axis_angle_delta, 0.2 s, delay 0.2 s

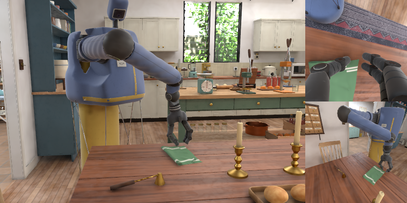R 576 -16 29, 12 16 -98, 56 80 20, 30, tips 0 -27 177, 15 26 178, -15 26 178. Camera 1307 -1169 464, -62 77 -16, 78 63 0

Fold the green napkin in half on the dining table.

position: 0.5 0.7 -0.2; gripper: 3.1; index: 0.0 -0.1 0.0; middle: 0.0 0.0 0.0
